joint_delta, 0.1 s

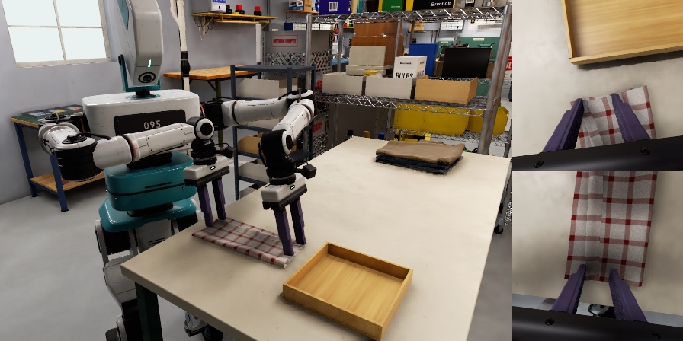R joints 91 -2 -86 102 -96 91 79, 335 105 23, 12 7 -99, 42 -91 -1, 40. L joints 103 38 -106 91 -92 80 78, 552 227 16, 18 10 -98, 43 -90 -1, 49. Torso joints 229. Base. Camera 1203 -226 499, -83 44 -34, 48 88 -2

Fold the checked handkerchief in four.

R500508501503501500495482 L496499497499497497500501 B500500500
